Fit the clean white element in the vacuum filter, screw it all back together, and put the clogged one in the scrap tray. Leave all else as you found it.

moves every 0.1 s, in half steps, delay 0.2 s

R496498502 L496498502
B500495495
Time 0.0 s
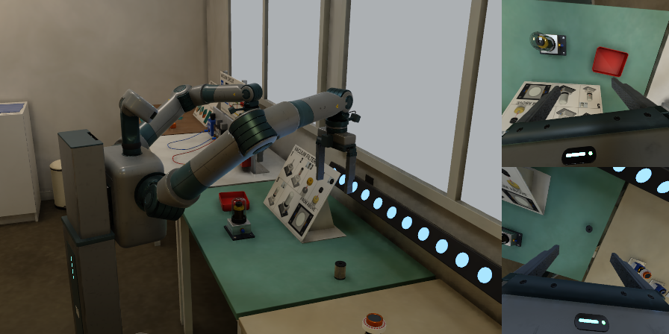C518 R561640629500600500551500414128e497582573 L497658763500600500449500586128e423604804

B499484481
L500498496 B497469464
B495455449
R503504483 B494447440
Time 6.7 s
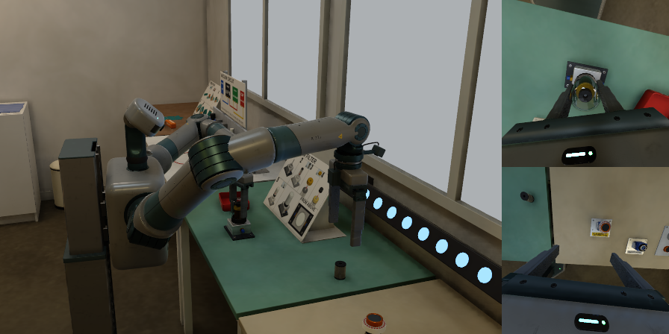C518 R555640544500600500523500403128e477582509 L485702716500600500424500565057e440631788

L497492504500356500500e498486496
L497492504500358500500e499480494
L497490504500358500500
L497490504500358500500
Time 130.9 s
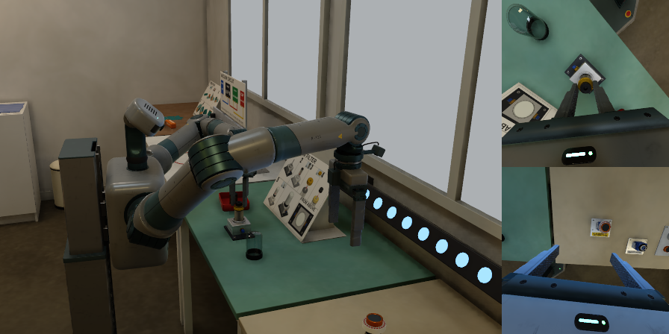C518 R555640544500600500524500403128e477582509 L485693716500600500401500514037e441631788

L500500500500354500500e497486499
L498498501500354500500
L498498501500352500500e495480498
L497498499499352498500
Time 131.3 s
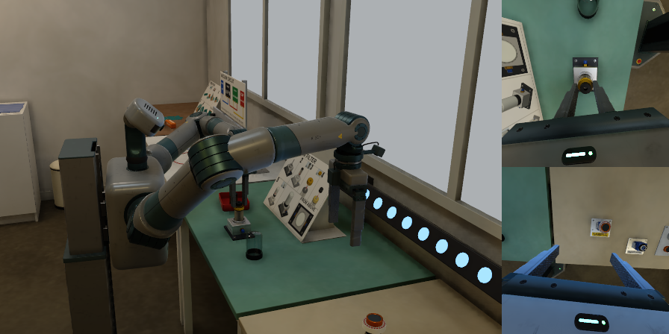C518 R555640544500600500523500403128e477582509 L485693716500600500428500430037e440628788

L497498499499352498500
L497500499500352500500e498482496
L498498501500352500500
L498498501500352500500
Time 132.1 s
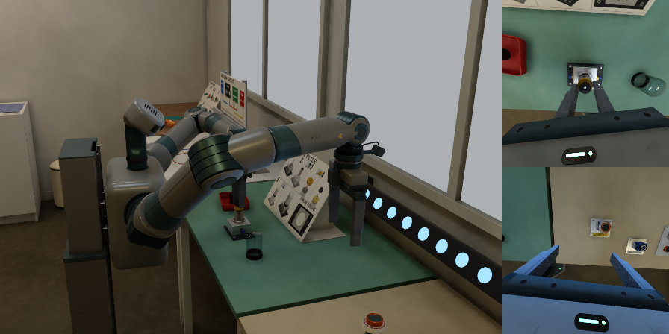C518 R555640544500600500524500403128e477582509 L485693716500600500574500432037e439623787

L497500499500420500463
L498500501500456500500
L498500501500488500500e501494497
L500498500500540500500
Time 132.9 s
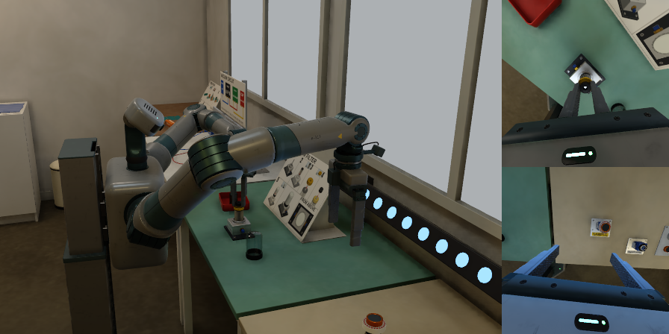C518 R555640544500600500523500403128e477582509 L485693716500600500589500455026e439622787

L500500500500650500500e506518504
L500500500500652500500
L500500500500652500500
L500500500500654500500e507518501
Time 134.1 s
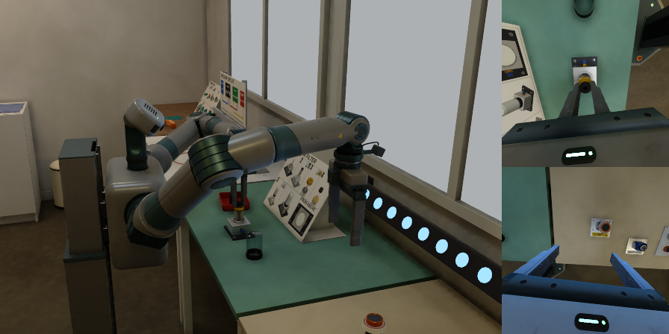C518 R555640544500600500523500403128e477582509 L485693716500600500402500479026e441631788

L499500498500652500500
L499500498500652500500e508514498
L499500498500652500500
L499500498500652500500
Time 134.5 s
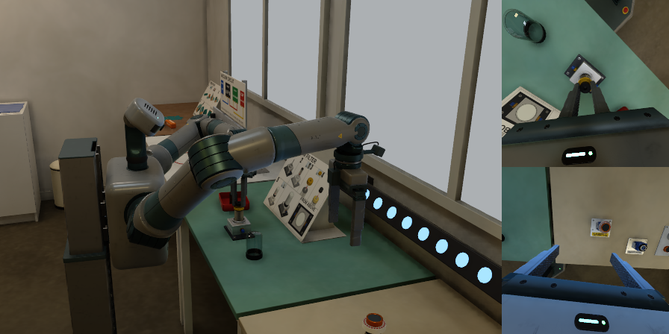C518 R555640544500600500524500403128e477582509 L485693716500600500418500558026e442633788

L497500499500652500500
L497500499500652500500e506518499
L497500499500652500500
L497500499500650500500
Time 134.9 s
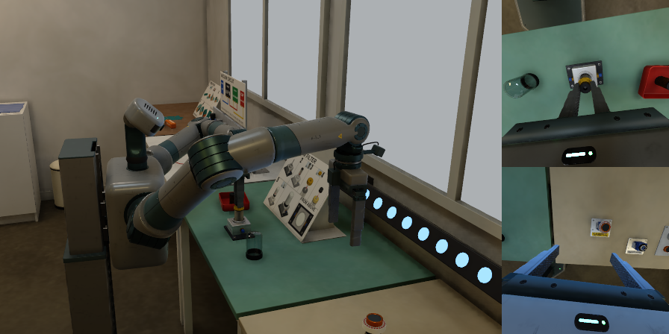C518 R555640544500600500523500403128e477582509 L485693716500600500488500599026e442636788

L497500499500642500500e504514500
L497500499500604500500
L498500501501560502500
hold
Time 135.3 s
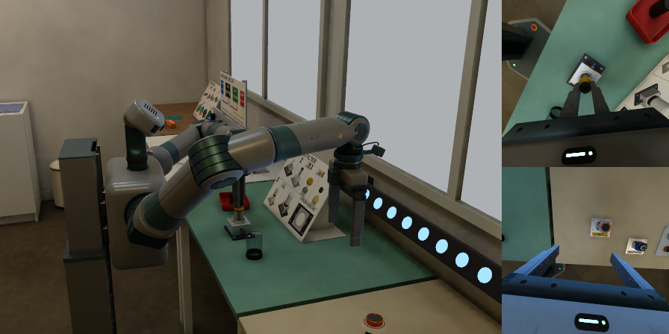C518 R555640544500600500523500403128e477582509 L485693716500600500563500577026e443638788

hold
hold
L498500501500502500500
hold
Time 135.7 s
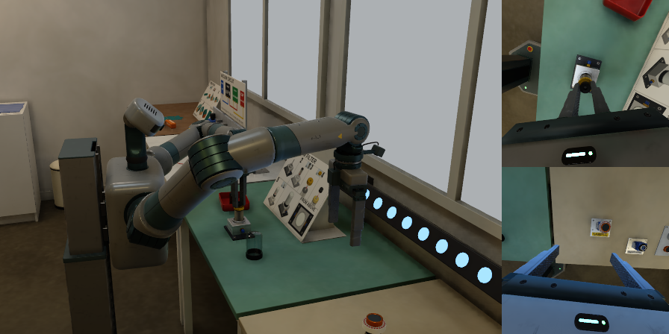C518 R555640544500600500524500403128e477582509 L485693716500600500576500565026e443638788

hold
L498500501500500500511
L498500501500492500500
L497498499500454500500
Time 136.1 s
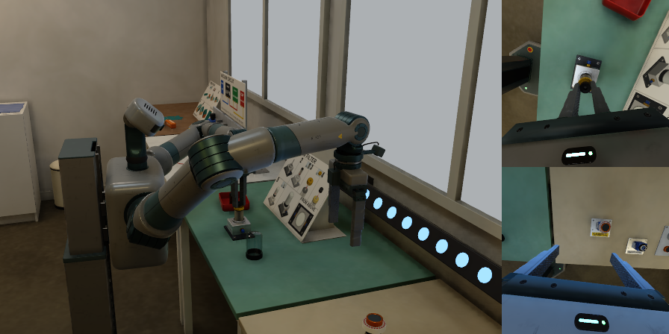C518 R555640544500600500523500403128e477582509 L485693716500600500576500565037e443638788

L497498499500410500500
L497498499500376500500e497484499
L497498499500360500500
L498498501500354500500
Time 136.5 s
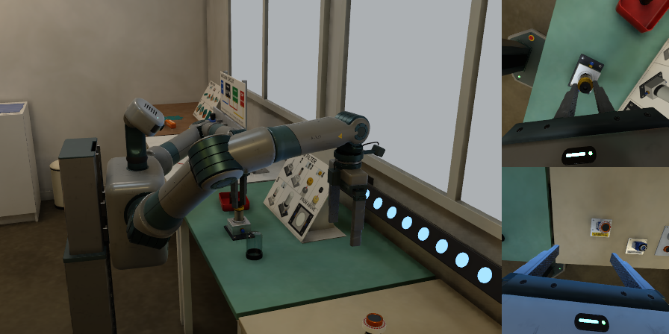C518 R555640544500600500524500403128e477582509 L485693716500600500547500588037e443638788

L498498501500354500500
L498498501500352500500e496484500
L497498499500352500500
L497498499499352498500
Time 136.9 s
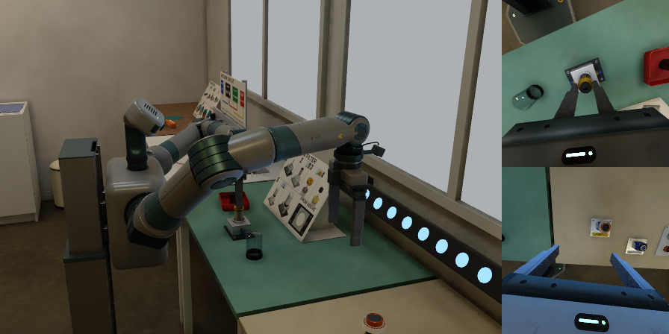C518 R555640544500600500523500403128e477582509 L485693716499600500460499592037e442635788

L497498499499352498500e495484498
L498498501499352498500
L500498500500352500500
L498500501500354500500e496484500
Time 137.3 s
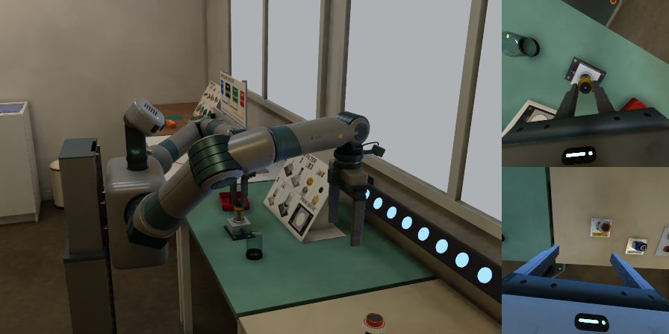C518 R555640544500600500523500403128e477582509 L485693716500600500410500543037e441632788

L498500501500354500500
L498498501500352500500
L497498499500352500500e496480497
L497498499500352500500
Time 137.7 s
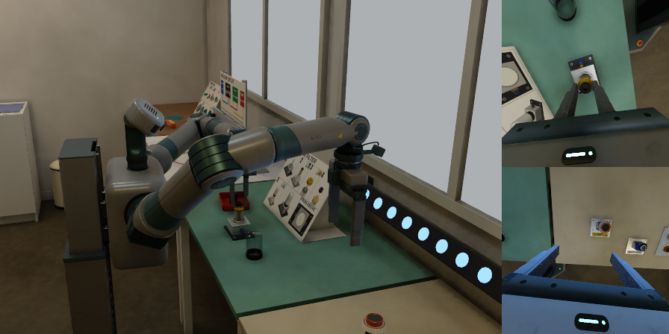C518 R555640544500600500524500403128e477582509 L485693716500600500411500455037e441630788

L499498498499352498500
L500498500499352498500
L498498501500352500500e496482497
L498500501500352500500
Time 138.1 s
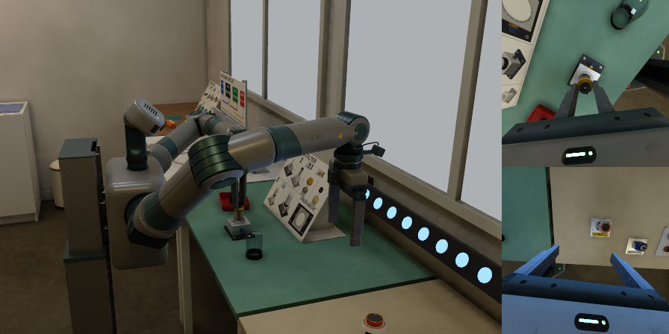C518 R555640544500600500523500403128e477582509 L485693716500600500462500408037e440627788

L498498501500354500500
L497498499500354500500e499480494
L498498501500352500500
L498498501500352500500
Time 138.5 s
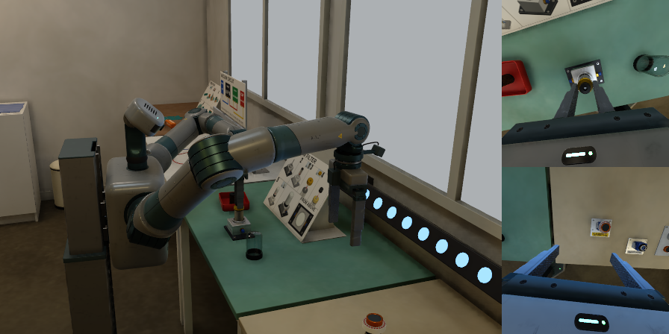C518 R555640544500600500524500403128e477582509 L485693716500600500550500413037e439625788

L498498501500358500500e499480494
L497498499500386500500
L497498499500420500463
L497500499500456500500
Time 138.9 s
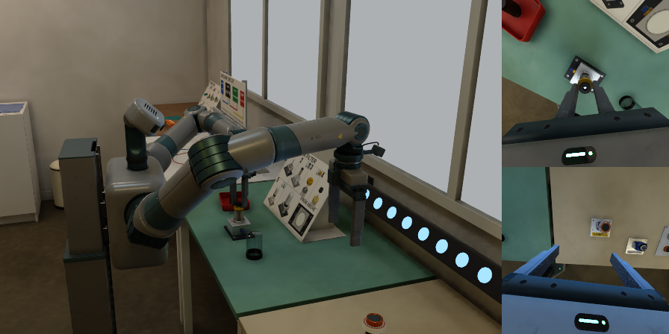C518 R555640544500600500524500403128e477582509 L485693716500600500595500468034e438621787

L500498500500488500500
L500498500500538500500
L500500500500588500500
L500500500500624500500e505514502
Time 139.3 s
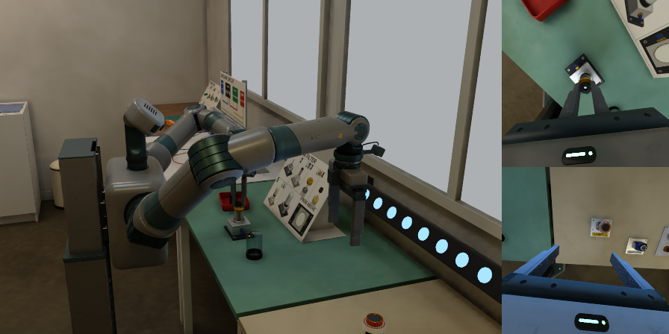C518 R555640544500600500524500403128e477582509 L485693716500600500597500475025e438621787

L500500500500640500500
L500500500500646500500
L500500500500648500500
L500500500500650500500e504518504
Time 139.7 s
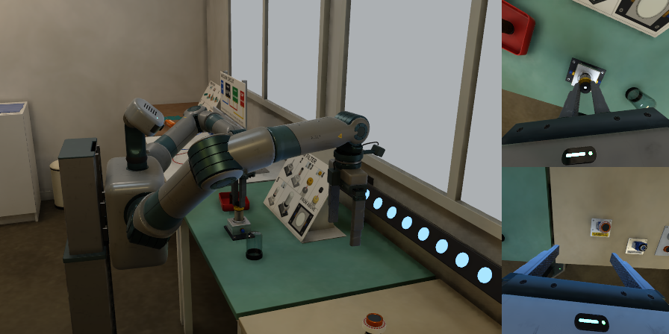C518 R555640544500600500523500403128e477582509 L485693716500600500558500419025e439624787

L499500498500650500500
L499500498500650500500
L499500498500650500500e509518500
L499500498500650500500
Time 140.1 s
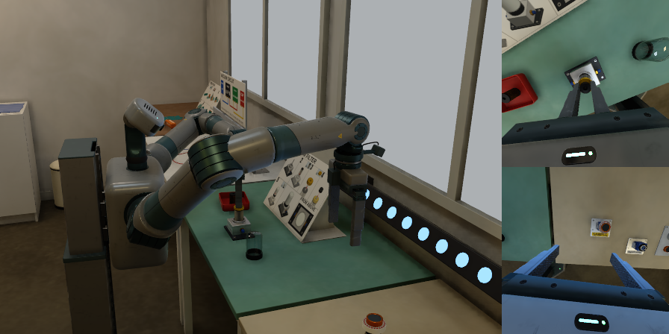C518 R555640544500600500524500403128e477582509 L485693716500600500481500402025e440627788

L499500498500650500500
L499500498500650500500e507516501
L499500498500650500500
L499500498500652500500
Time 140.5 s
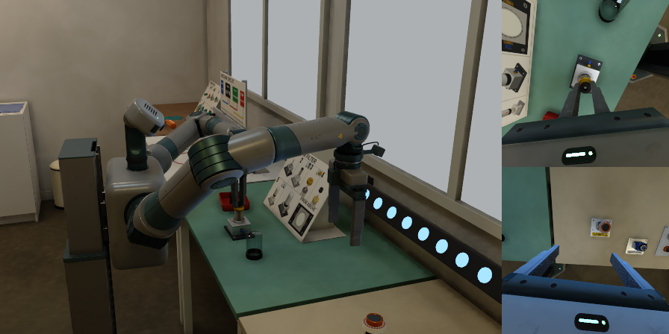C518 R555640544500600500524500403128e477582509 L485693716500600500416500446025e440629788

L499500498500652500500e507516501
L499500498500650500500
L499500498500650500500
L499500498500650500500e507518501
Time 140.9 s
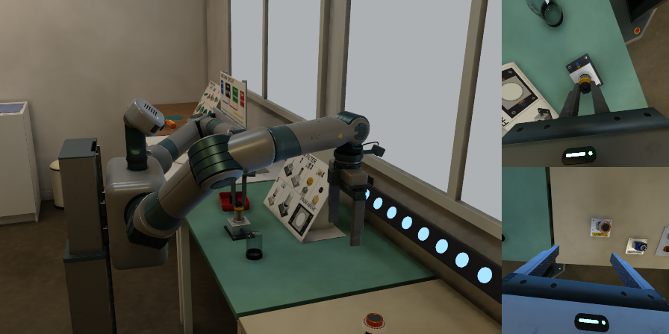C518 R555640544500600500524500403128e477582509 L485693716500600500403500525025e441632788

L499500498500650500500
L499500498500650500500
L499500498500652500500e506516499
L499500498500652500500
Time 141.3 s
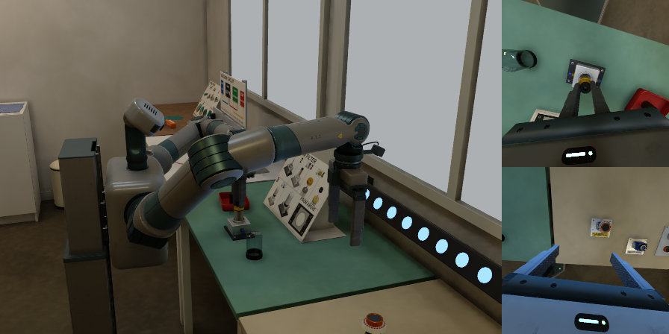C518 R555640544500600500524500403128e477582509 L485693716500600500459500591026e442635788

L499500498500652500500
L497500499500640500500e504514500
L497500499500628500500
L497500499500610500500
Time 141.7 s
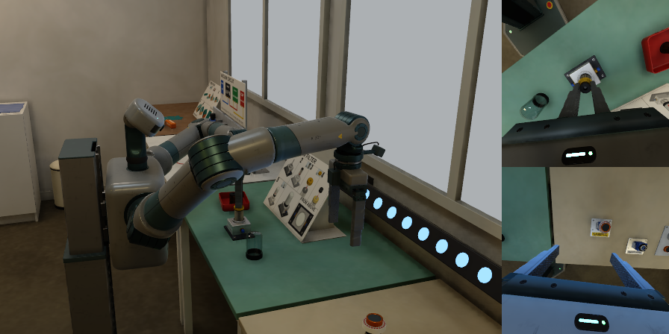C518 R555640544500600500523500403128e477582509 L485693716500600500527500596027e443637788

L497500499500590500500
L498500501500560500500
hold
hold
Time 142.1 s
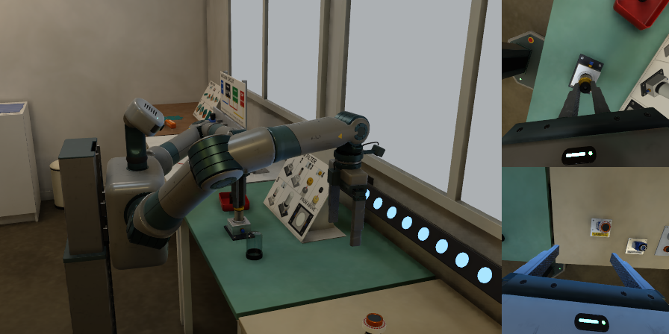C518 R555640544500600500523500403128e477582509 L485693716500600500571500570026e443639788

hold
hold
hold
L498498501500502500540
L498498501500502500540
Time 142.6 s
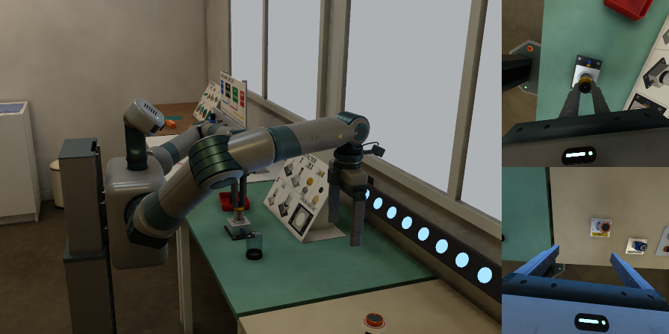C518 R555640544500600500523500403128e477582509 L485693716500600500575500566026e443639788

L498498501500502500540
L497498499500502500520
hold
hold
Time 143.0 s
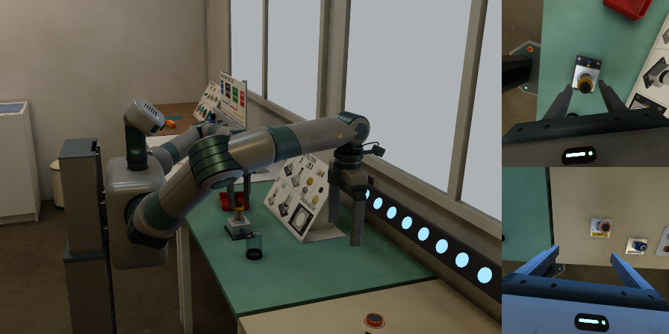C518 R555640544500600500523500403128e477582509 L485693716500600500576500565071e443639788

L498496501500496500500
L498480501500476500500
L499462498500448500500e502470495
L499442494500412500500e505454491
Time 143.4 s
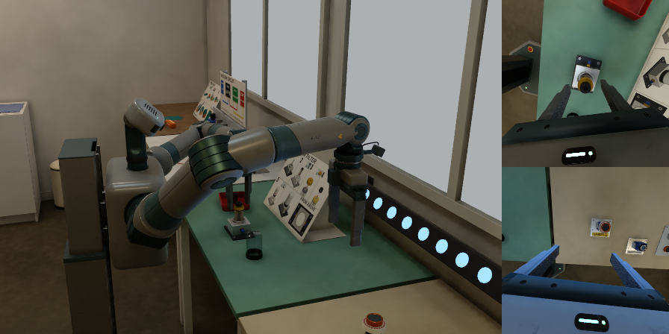C518 R555640544500600500524500403128e477582509 L485692716500600500572500570076e443639788

L504434485500386500500e510438484
L510442462500370500500e529432472
L517456436500368500500e552430456
L524478412500368500500e574436441
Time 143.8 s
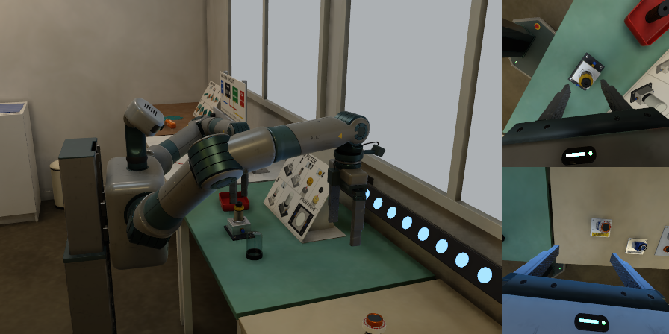C518 R555640544500600500524500403128e477582509 L486683714500600500528500596076e444630786

L526492400500370500500e584444432
L528506395500370500500e586450426
L529514392500370500500e587454419
L529522392499370498500e584458416
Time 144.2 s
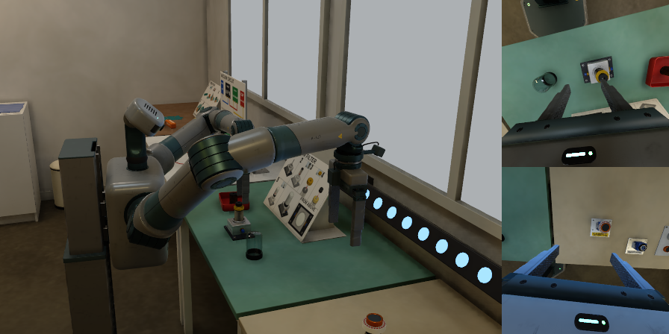C518 R555640544500600500523500403128e477582509 L490681699500600501458499591076e457620776

L529528392499368498500e581462411
L529534392499368498500e576464409
L529540396499366498500
L527544402499366498500
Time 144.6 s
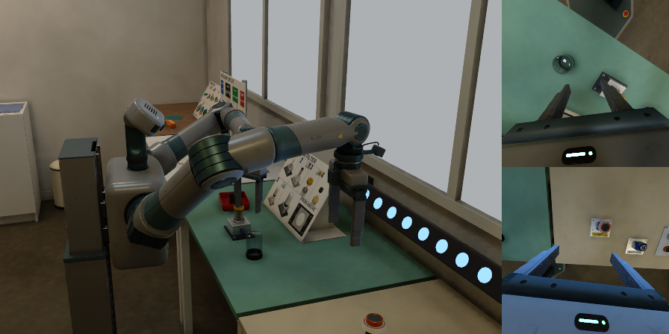C518 R555640544500600500524500403128e477582509 L495685682499600501408499540076e470613762

L521546421496380497500
L514544442496400497500e537494444
L506532468496434497500
hold
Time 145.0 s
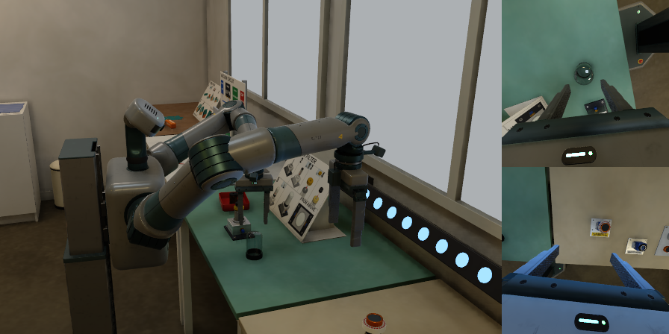C518 R555640544500600500523500403128e477582509 L499693668499600500403499474076e480610749

hold
hold
hold
L498498501500500500500
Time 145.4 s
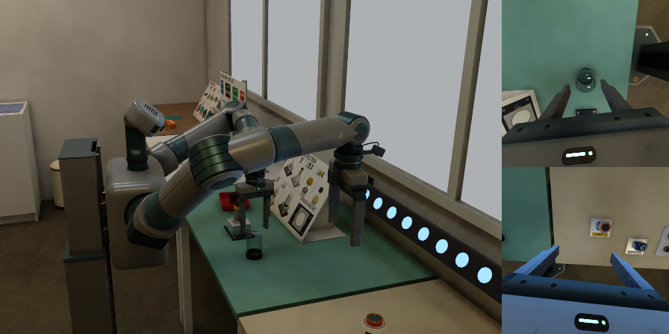C518 R555640544500600500524500403128e477582509 L500695666500600499408500460076e481610747

L498502501
L498516501
L498534501
L498560501
L498578501
L498578501
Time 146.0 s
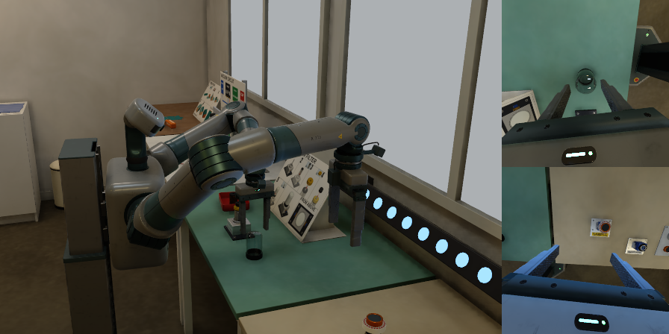C518 R555640544500600500523500403128e477582509 L500698666500600500408500460076e482612747

L496568502
L496556502e515532495
L496544502
L498528501
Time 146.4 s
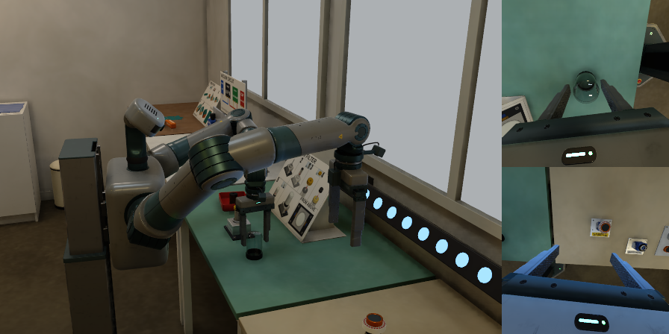C518 R555640544500600500524500403128e477582509 L500711666500600500408500460076e485620746

L498514501
hold
hold
hold
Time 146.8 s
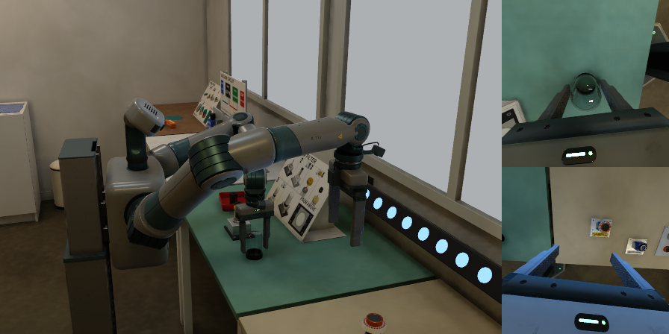C518 R555640544500600500524500403128e477582509 L500715666500600500408500460076e486621746

L498500501500500500460
L498500501500500500460
L498498501500500500460
L498498501500500500490
